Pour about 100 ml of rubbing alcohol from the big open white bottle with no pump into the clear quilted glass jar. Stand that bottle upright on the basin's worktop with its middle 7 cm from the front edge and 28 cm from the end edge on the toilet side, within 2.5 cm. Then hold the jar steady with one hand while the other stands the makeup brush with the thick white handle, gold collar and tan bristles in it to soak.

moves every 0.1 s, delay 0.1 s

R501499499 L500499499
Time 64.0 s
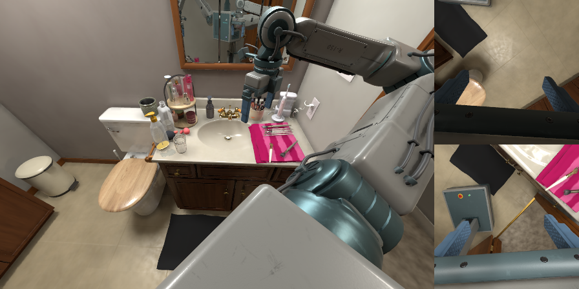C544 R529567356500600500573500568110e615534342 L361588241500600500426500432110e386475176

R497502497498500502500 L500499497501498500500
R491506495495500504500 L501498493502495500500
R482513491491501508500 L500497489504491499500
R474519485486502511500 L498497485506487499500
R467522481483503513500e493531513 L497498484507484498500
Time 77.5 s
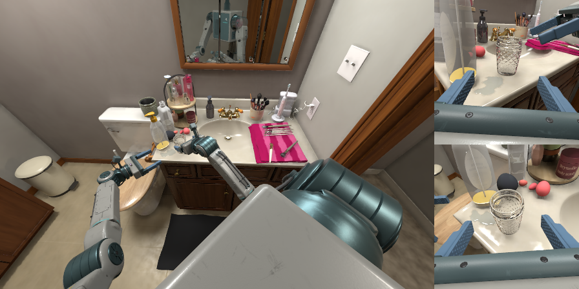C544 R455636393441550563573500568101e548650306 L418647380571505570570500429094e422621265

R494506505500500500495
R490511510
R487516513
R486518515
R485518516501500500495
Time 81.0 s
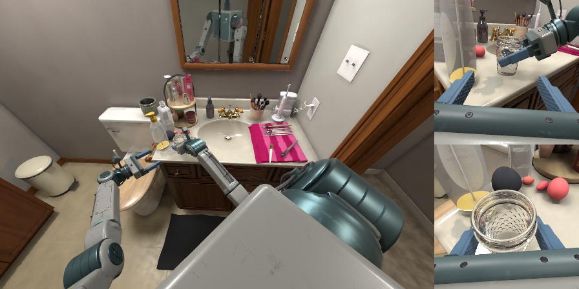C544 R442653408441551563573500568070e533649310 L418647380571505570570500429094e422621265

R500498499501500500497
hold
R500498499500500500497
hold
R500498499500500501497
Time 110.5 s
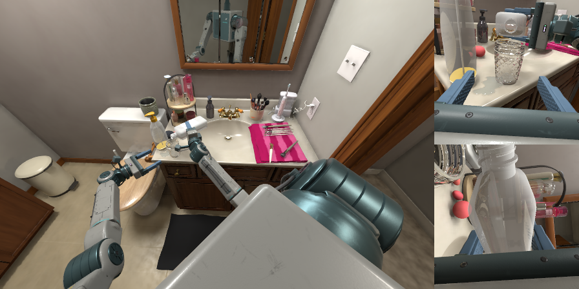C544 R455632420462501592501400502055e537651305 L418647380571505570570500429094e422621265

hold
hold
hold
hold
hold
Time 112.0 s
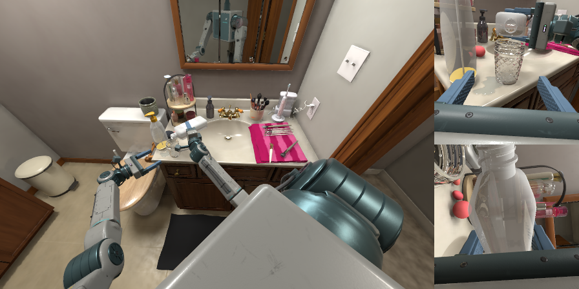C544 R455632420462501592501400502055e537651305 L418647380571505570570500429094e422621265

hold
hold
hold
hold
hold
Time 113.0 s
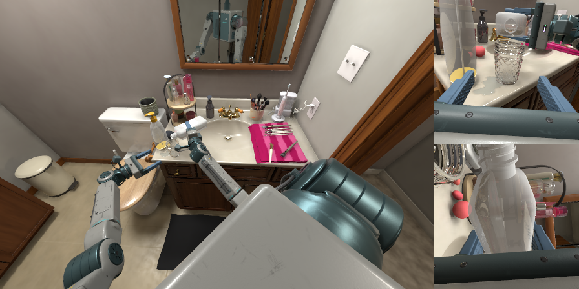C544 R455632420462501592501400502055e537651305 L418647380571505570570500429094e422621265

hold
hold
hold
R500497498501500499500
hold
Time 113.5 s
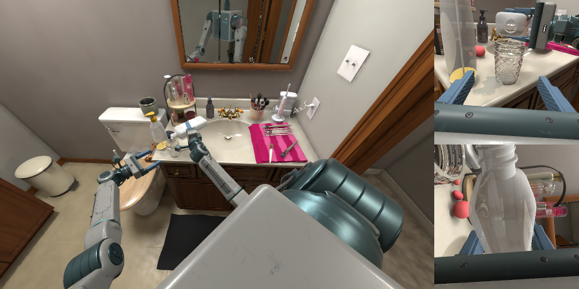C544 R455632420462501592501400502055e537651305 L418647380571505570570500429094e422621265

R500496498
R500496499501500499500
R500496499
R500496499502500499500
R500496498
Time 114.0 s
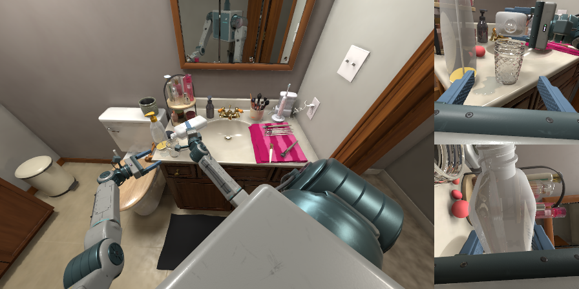C544 R455631420462501592500400501055e537651305 L418647380571505570570500429094e422621265

R500496498502500499500
hold
R500497499501500499500
R500497499501500499500
hold
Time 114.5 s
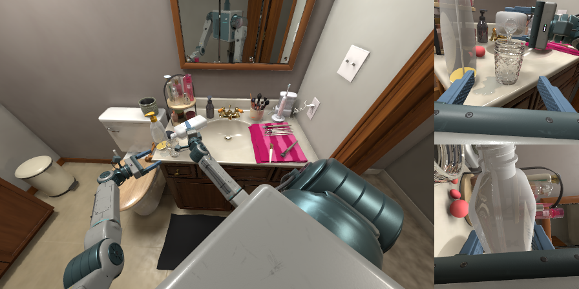C544 R455631420462500592498400499055e537651305 L418647380571505570570500429094e422621265

hold
hold
R500497498
hold
hold
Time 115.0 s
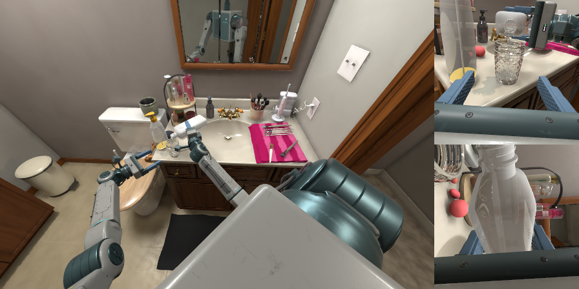C544 R455631420462500592498400499055e536651305 L418647380571505570570500429094e422621265

hold
hold
hold
hold
hold
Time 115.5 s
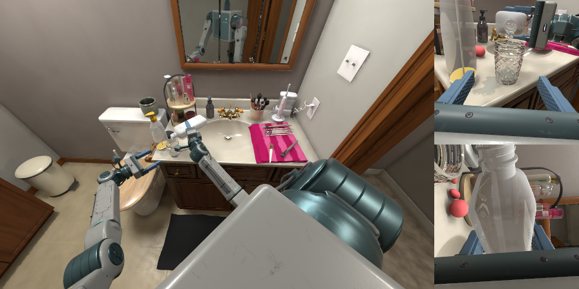C544 R455631420462500592498400499055e536651305 L418647380571505570570500429094e422621265

hold
hold
R500497499
hold
hold
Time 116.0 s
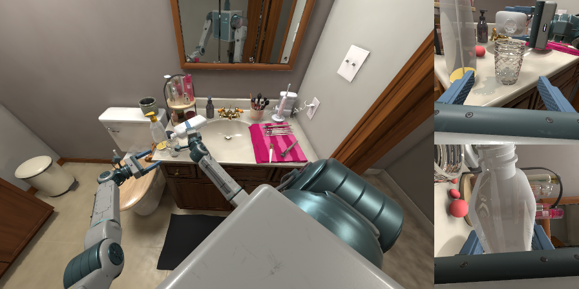C544 R455631420462500592498400499055e536651305 L418647380571505570570500429094e422621265

hold
hold
hold
hold
hold
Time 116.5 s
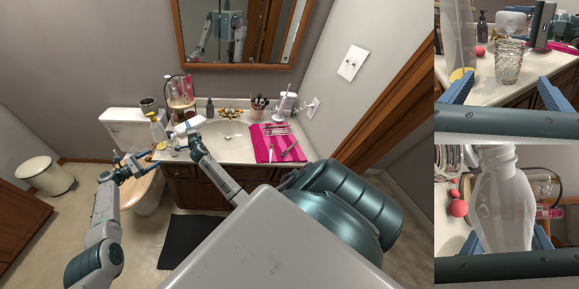C544 R455631421462500592498400499055e536651305 L418647380571505570570500429094e422621265

hold
hold
hold
hold
hold
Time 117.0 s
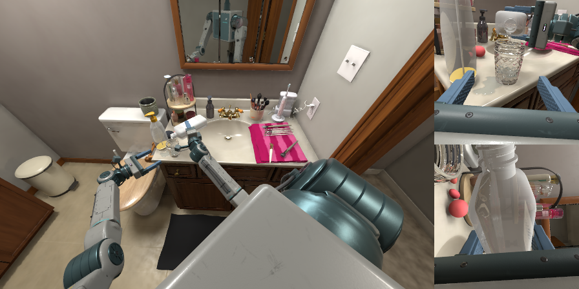C544 R455631421462500592498400499055e536651305 L418647380571505570570500429094e422621265

hold
hold
hold
hold
hold
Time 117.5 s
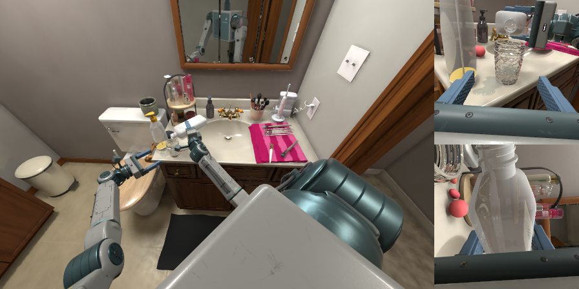C544 R455631421462500592498400499055e536651305 L418647380571505570570500429094e422621265

hold
hold
hold
hold
hold
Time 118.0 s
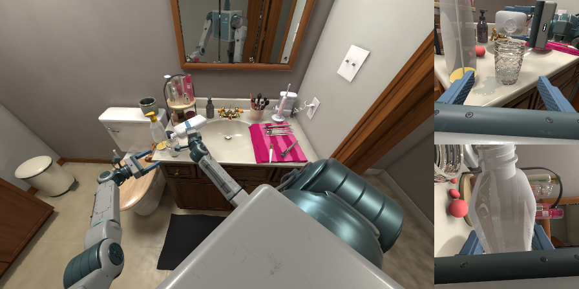C544 R455631421462500592498400499055e536651305 L418647380571505570570500429094e422621265

hold
hold
hold
hold
hold
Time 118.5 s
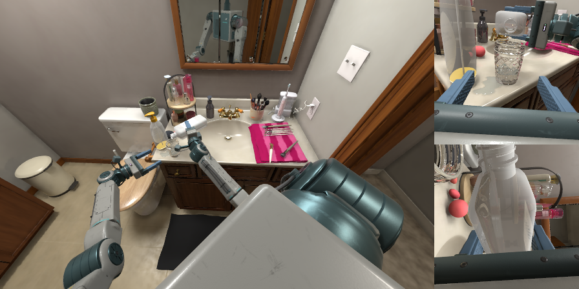C544 R455631421462500592498400499055e536651305 L418647380571505570570500429094e422621265

hold
hold
hold
hold
hold
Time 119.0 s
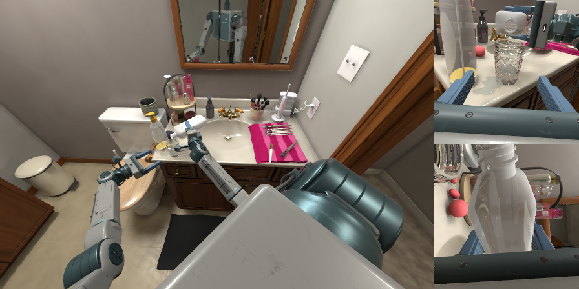C544 R455631421462500592498400499055e536651305 L418647380571505570570500429094e422621265

hold
hold
hold
hold
hold
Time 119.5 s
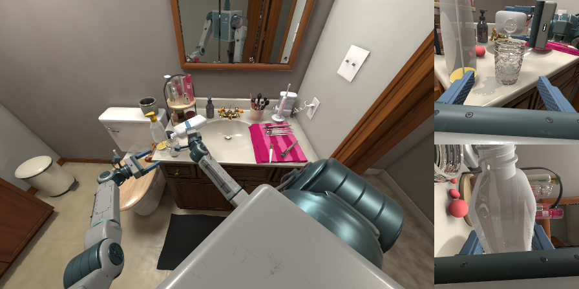C544 R455631421462500592498400499055e536651305 L418647380571505570570500429094e422621265

hold
hold
hold
hold
hold
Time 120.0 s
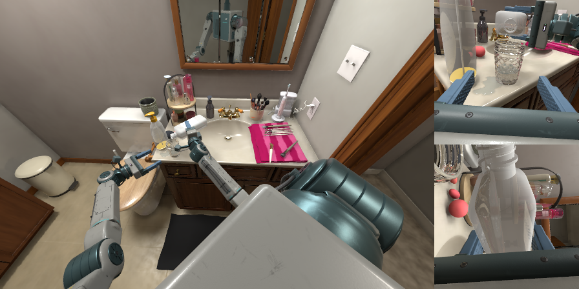C544 R455631421462500592498400499055e536651305 L418647380571505570570500429094e422621265

hold
hold
hold
hold
hold
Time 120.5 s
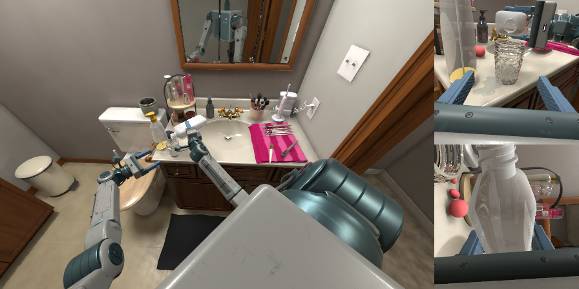C544 R455631421462500592498400499055e536651305 L418647380571505570570500429094e422621265

hold
hold
hold
hold
hold
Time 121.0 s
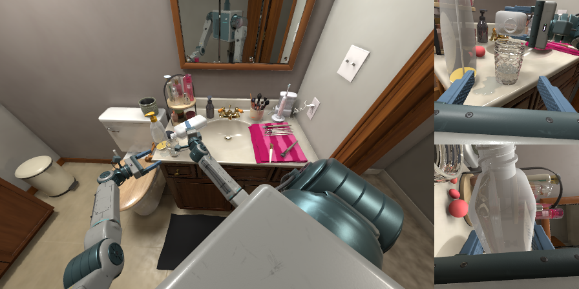C544 R455631421462500592498400499055e536651305 L418647380571505570570500429094e422621265

hold
hold
hold
hold
hold
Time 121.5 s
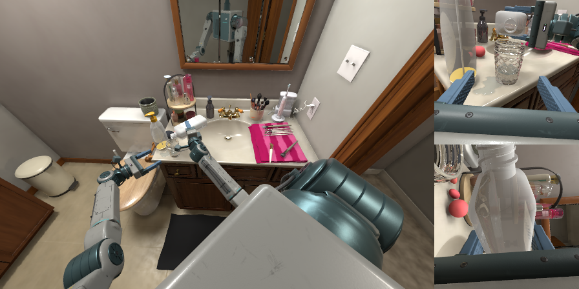C544 R455631421462500592498400499055e536651305 L418647380571505570570500429094e422621265

hold
hold
hold
hold
hold
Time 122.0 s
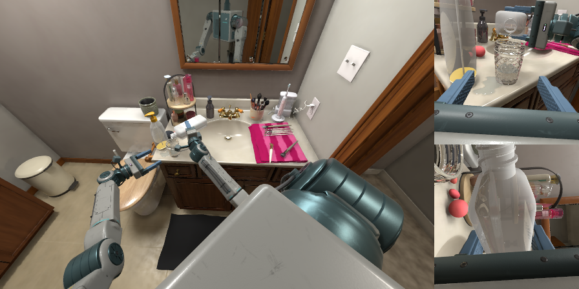C544 R455631421462500592498400499055e536651305 L418647380571505570570500429094e422621265

hold
hold
hold
hold
hold
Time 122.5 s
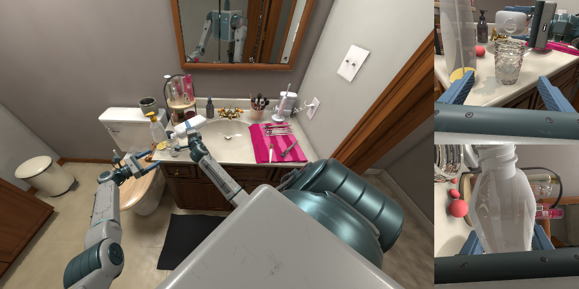C544 R455631421462500592498400499055e536651305 L418647380571505570570500429094e422621265

hold
hold
hold
hold
hold
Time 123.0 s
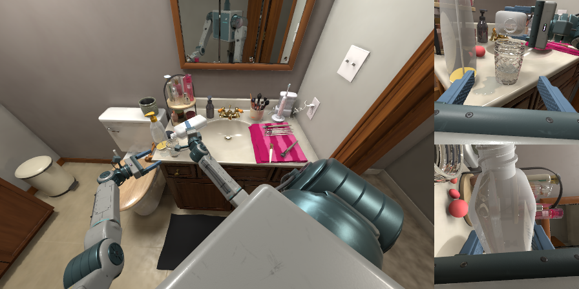C544 R455631421462500592498400499055e536651305 L418647380571505570570500429094e422621265

hold
hold
hold
hold
hold
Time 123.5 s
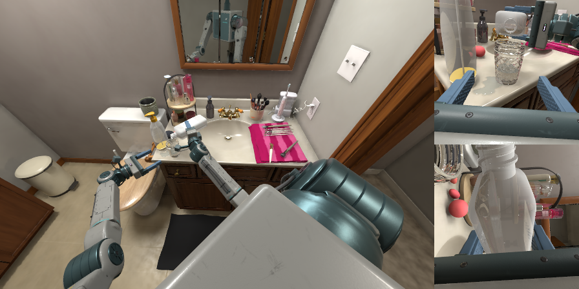C544 R455631421462500592498400499055e536651305 L418647380571505570570500429094e422621265

hold
hold
hold
hold
hold
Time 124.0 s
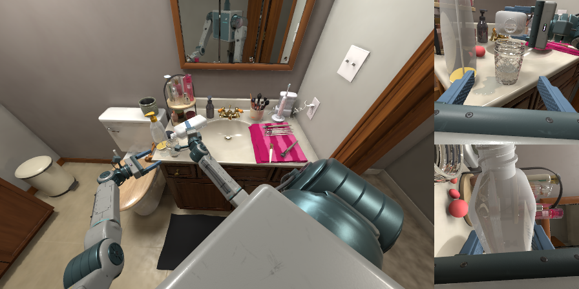C544 R455631421462500592498400499055e536651305 L418647380571505570570500429094e422621265

R500497498501500499500
hold
R500496498501500499500
R500496498501500499500
R500496498501500499500
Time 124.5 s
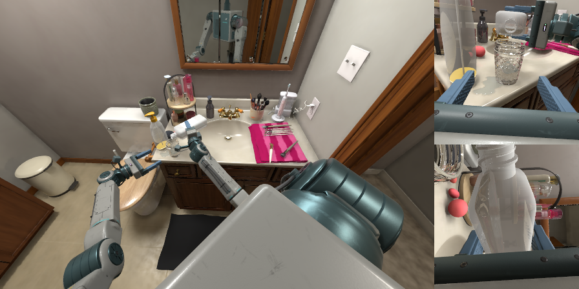C544 R455630420462499592497400498055e536651305 L418647380571505570570500429094e422621265

R500496498501500499500
R500497498501500499500
R500497498501500499500
hold
hold
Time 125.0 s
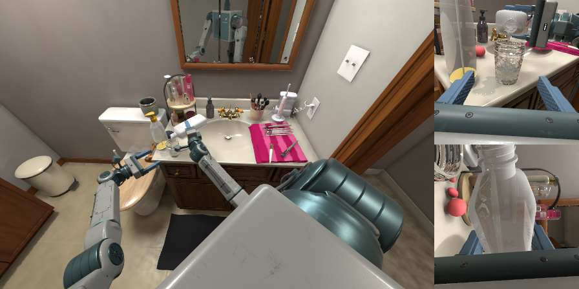C544 R455630420462499592496400497055e536651305 L418647380571505570570500429094e422621265

hold
hold
hold
hold
hold
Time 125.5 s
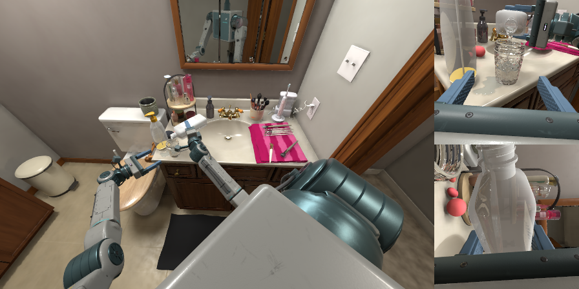C544 R455630420462499592495400497055e536651305 L418647380571505570570500429094e422621265

hold
hold
hold
hold
hold
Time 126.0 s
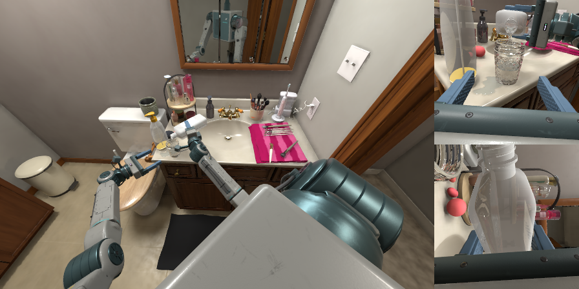C544 R455630420462499592495400497055e536651305 L418647380571505570570500429094e422621265

hold
hold
hold
hold
hold
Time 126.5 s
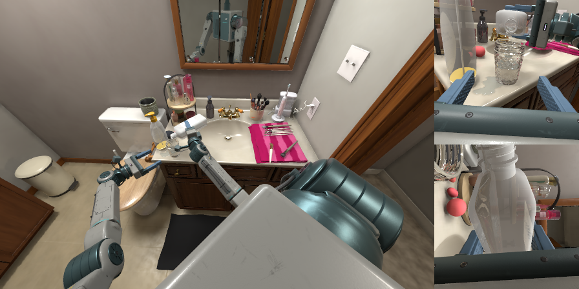C544 R455630420462499592495400497055e536651305 L418647380571505570570500429094e422621265

hold
hold
hold
hold
hold
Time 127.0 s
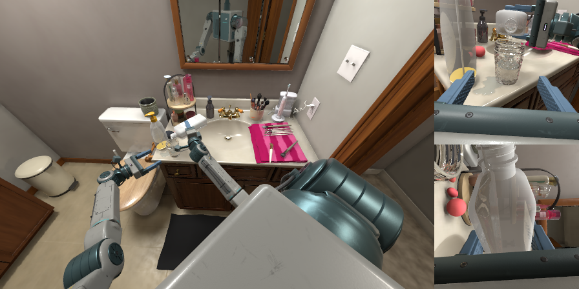C544 R455630420462499592495400497055e536651305 L418647380571505570570500429094e422621265

hold
hold
hold
hold
hold
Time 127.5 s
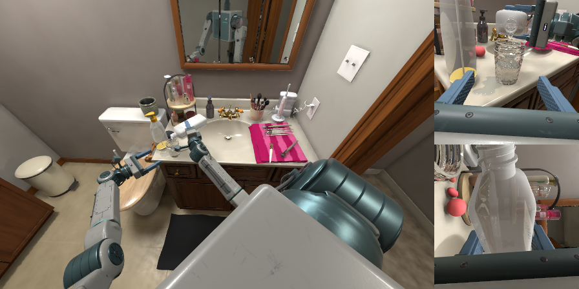C544 R455630420462499592495400497055e536651305 L418647380571505570570500429094e422621265

hold
hold
hold
hold
hold
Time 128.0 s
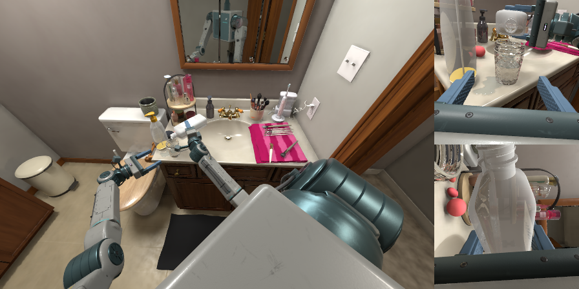C544 R455630420462499592495400497055e536651305 L418647380571505570570500429094e422621265

hold
hold
hold
hold
hold
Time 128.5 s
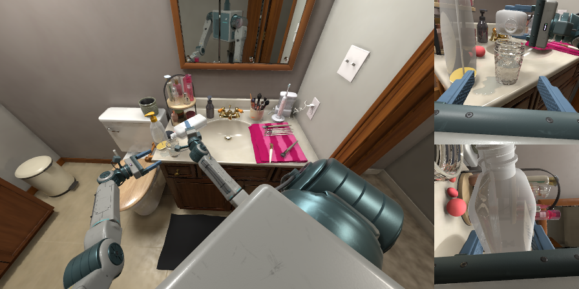C544 R455630420462499592495400497055e536651305 L418647380571505570570500429094e422621265

hold
hold
R500498499500500501500
R500499499499500502500
R501501499498500503500
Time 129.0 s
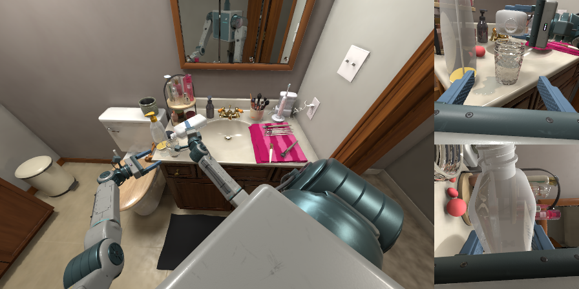C544 R455630420462499592496400497055e536651305 L418647380571505570570500429094e422621265

R501502499497500503500
R501503499497500504500
R500504499496500504500
R500505499496500505500
R500505499495500505500
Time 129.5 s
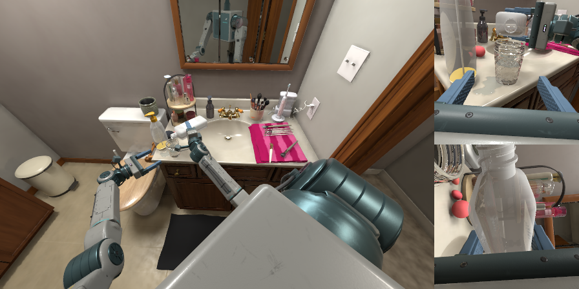C544 R455632421462501592501400502055e537651305 L418647380571505570570500429094e422621265

R500503499495500505500
R500502498495500505500
R500500498496500505500
R500500498497500505500
R500499499497500504500
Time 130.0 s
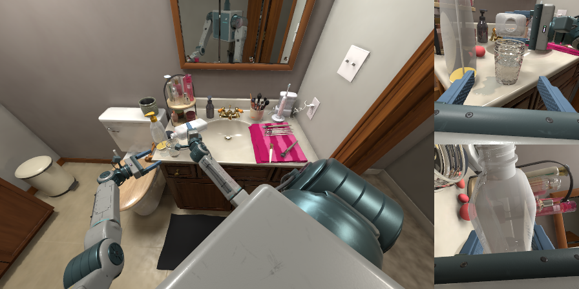C544 R455634421461505592509401509055e537651305 L418647380571505570570500429094e422621265

R500498499498500503500
R500498499498500502500
R500498498
hold
hold
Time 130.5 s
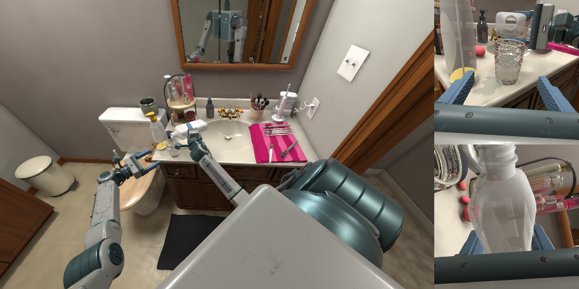C544 R455634421461507592513402513055e537651305 L418647380571505570570500429094e422621265

hold
hold
R500497498501500499500
R500497499
R500498499502500498500
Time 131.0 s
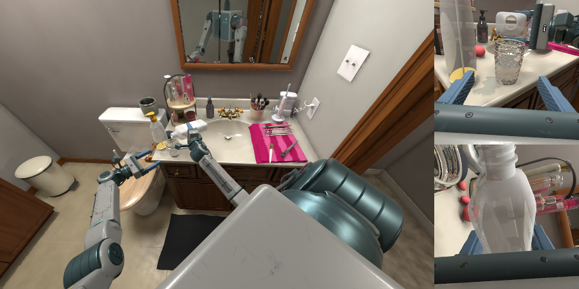C544 R455634420461507592512402512055e537651305 L418647380571505570570500429094e422621265

R500498499502500498500
R500497498503500497500
R500497498503500497500
R500496498504500497500
R500496499504500497500
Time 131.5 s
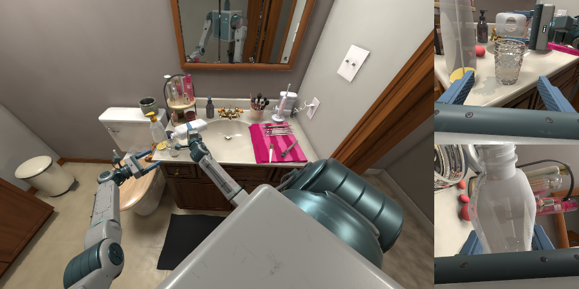C544 R455634420461505592509401509055e537651305 L418647380571505570570500429094e422621265

R500495499504500496500
R500494499504500496500
R500493498504500496500
R500493498504500496500
R500492498504500496500
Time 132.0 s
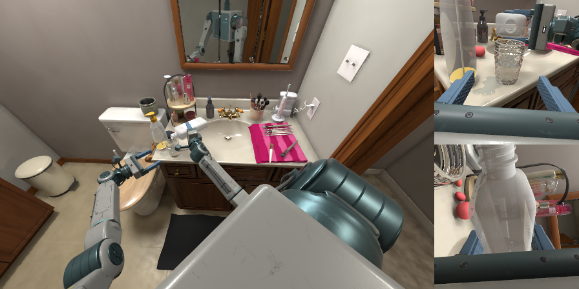C544 R455633421462502592504400504055e537651305 L418647380571505570570500429094e422621265

R500492498504500496500
R500492498503500496500
R499494498503500497500
R499494498503500497500
R499495498503500498500
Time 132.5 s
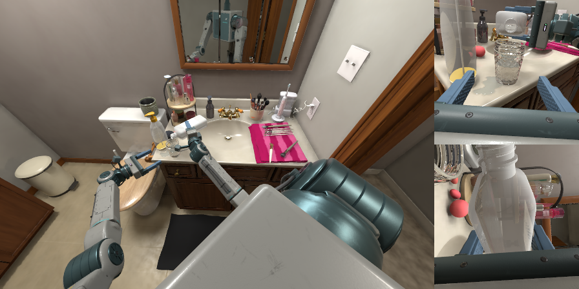C544 R455631420462500592498400499055e537651305 L418647380571505570570500429094e422621265

R500495498502500498500
R501496499502500498500
hold
hold
hold
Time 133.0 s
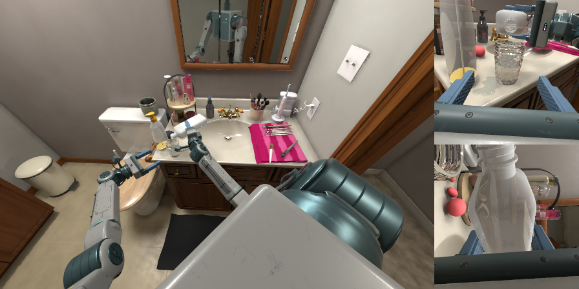C544 R455630420462498592495400496055e537651305 L418647380571505570570500429094e422621265

hold
R500497498
hold
hold
hold
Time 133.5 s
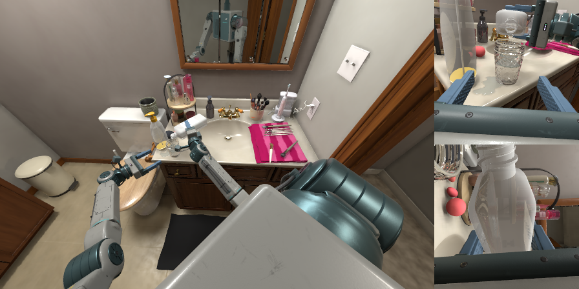C544 R455630420462498592495400496055e537651305 L418647380571505570570500429094e422621265

hold
hold
hold
hold
hold
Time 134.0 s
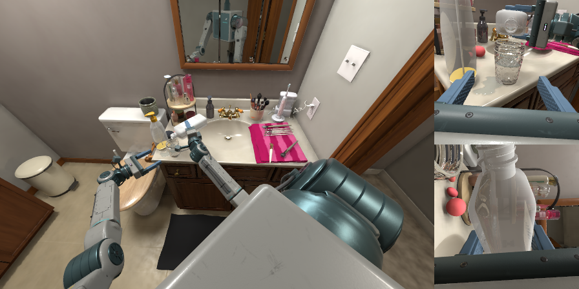C544 R455630420462498592495400496055e537651305 L418647380571505570570500429094e422621265

hold
hold
hold
hold
hold
